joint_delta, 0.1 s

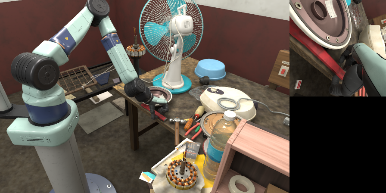R joints -65 69 -43 116 -21 -38 29, 478 197 5, 27 -26 -93, 71 70 0, 20, tips 17 22 107, 17 71 107, 6 44 74, -10 40 66, -22 39 60. Camera 455 -632 703, -6 82 -57, 100 7 -1

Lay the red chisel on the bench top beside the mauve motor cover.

R501510503497508495498501t500500500i500500500m500500500r500500500l500500500
